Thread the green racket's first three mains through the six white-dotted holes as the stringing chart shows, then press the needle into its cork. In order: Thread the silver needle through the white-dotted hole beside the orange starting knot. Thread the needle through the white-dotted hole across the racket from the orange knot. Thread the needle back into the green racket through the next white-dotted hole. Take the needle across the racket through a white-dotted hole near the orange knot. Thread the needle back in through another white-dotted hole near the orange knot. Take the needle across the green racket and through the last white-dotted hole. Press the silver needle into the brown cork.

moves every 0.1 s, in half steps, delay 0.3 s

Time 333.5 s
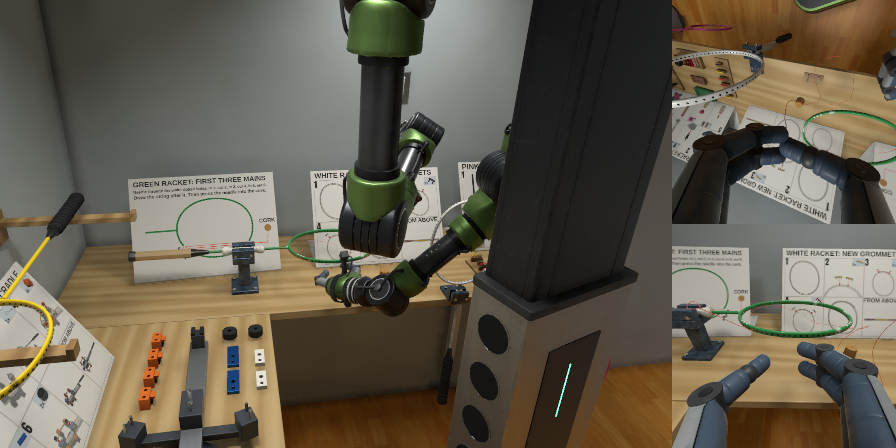C524 R504659531482524595597490521029t500476645i512522646m488522646e589580492 L544620542519588543406529484000t500505628i512495630m488496630e518584443

hold
L502500499
L504502501
hold
hold
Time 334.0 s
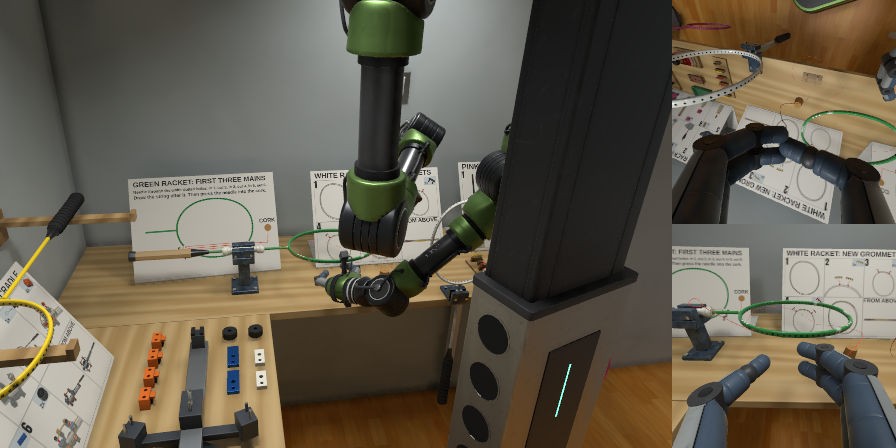C524 R504659531482524595597489521029t500476645i512522646m488522646e589580492 L544620542519588543406528483000t500505628i512495630m488496630e518584443

hold
hold
hold
hold
hold
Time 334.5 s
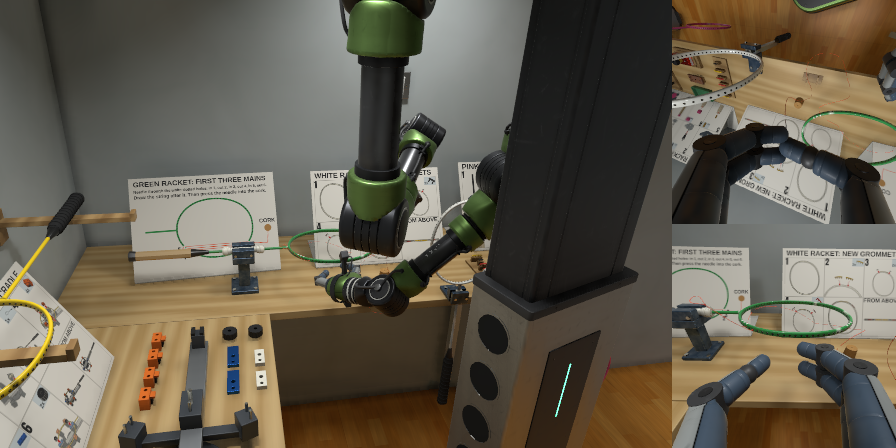C524 R504659531482524595597489521029t500476645i512522646m488522646e589580492 L544621543519588543406528483000t500505628i512495630m488496630e518584443

hold
hold
hold
hold
hold
